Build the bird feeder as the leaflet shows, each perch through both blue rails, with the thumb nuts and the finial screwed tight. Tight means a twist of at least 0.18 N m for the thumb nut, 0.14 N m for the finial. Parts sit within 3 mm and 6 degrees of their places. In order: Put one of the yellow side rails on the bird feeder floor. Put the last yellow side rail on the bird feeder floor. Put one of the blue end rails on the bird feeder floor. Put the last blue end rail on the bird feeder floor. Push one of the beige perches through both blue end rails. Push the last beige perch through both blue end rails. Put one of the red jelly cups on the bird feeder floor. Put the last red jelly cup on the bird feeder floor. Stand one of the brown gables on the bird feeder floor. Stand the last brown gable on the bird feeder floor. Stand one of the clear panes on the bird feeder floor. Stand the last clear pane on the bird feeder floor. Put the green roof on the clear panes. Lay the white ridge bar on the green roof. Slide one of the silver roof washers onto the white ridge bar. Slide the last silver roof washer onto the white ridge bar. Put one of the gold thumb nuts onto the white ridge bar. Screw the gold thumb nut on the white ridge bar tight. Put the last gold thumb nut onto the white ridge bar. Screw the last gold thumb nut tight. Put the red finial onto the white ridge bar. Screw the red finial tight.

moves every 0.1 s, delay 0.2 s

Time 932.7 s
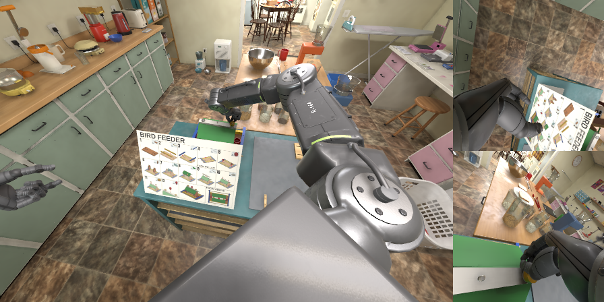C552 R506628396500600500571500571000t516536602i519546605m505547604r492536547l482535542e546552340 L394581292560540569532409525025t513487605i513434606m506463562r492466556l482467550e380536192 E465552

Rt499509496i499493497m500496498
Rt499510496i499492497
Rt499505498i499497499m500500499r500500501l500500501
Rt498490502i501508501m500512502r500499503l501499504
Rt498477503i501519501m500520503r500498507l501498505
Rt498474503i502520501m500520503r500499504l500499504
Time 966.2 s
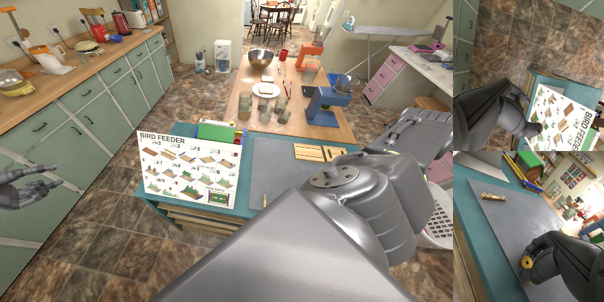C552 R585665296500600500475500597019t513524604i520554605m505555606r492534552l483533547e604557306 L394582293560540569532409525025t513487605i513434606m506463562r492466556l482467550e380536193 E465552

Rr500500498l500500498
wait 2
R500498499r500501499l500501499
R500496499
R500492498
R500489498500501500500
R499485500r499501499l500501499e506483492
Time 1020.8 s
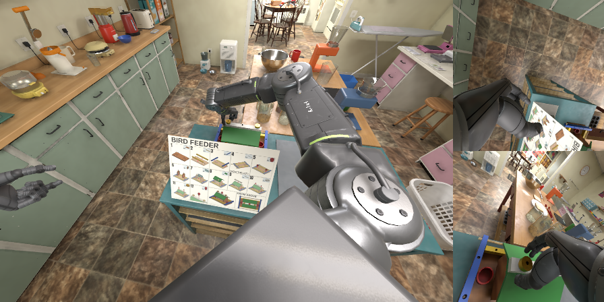C552 R501628397500600500561500579042t512512604i520567606m505566605r492533555l482533549e545551340 L394582292560540569532409525025t513487605i513434606m506463562r492466556l482467550e380536192 E465552

R502499498500443501500
R502499498500443501500
R501499498500444501500
R501499499500448501500e520504493
R502498500500452501500
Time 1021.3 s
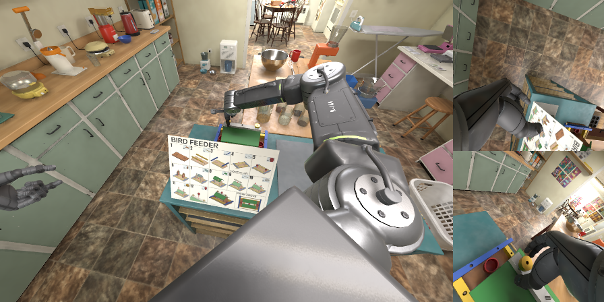C552 R501628397501600499485501599042t512512605i520567606m505566605r492533555l482533550e562550337 L394581292560540569532409525025t513487605i513434606m506463562r492466556l482467550e380536192 E465552

R502498500500455501500
R501497501501456502500
R501498500500456502500
R500499500500451502500
R500499499500448502500
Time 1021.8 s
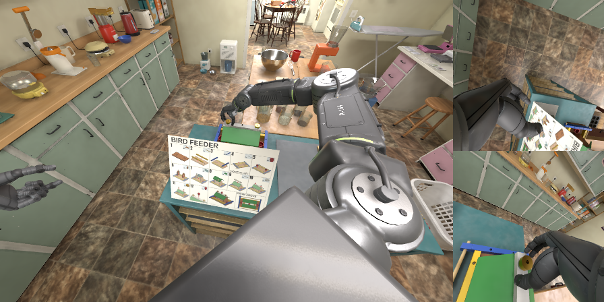C552 R502628397502600499422502563042t512512605i520567606m505566605r492533555l482533550e568553335 L394582292560540569532409525025t513487605i513434606m506463562r492466556l482467550e380536192 E465552

R499499498500453502500
R499499498500463502500
R499499497500478501500
hold
hold
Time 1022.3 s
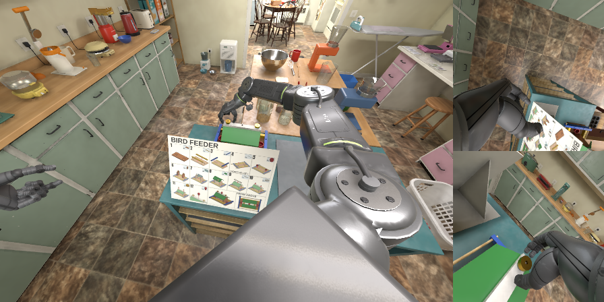C552 R502628397500600500400500498042t512512605i520567606m505566605r492533555l482533550e558563337 L394582292560540569532409525025t513487605i513434606m506463562r492466556l482467550e380536192 E465552

hold
Rt500503500i500497500m501497500
Rt500505500i500495500m501495500
Rt500505500i500495500m500495500
Rt500505500i500494500m500494500
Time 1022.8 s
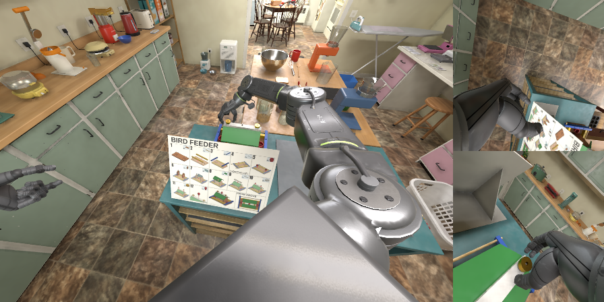C552 R502628397500600500401500489041t512512605i520566606m505566605r492533555l482533550e555564337 L394581292560540569532409525025t513487605i513434606m506463562r492466556l482467550e380536192 E465552

Rt500504500i500494500m500494500
Rt500504500i500494500m500494500
Rt500504500i500494500m500494500
Rt500504500i500494500m500494500
Rt500505500i500494500m500497500
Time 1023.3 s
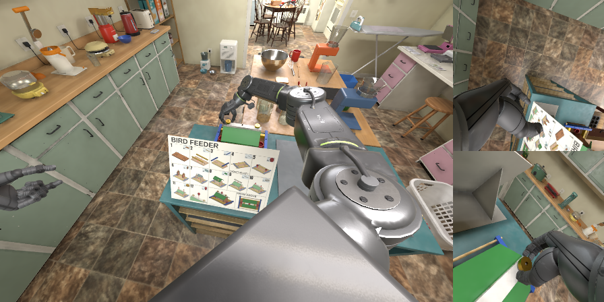C552 R502628397500600500401500489025t513519605i520557606m505557606r492533555l482533550e555564337 L394582292560540569532409525025t513487605i513434606m506463562r492466556l482467550e380536192 E465552

Rt500500499m500500499
Rt500506498i500497498m500496498
Rt501512497i499495498m500493498r500500498l500500498
R501499499500501500500m500494498l501500498
R501499499500507500500r500500497
R501499499500514500500i499495498l501501498
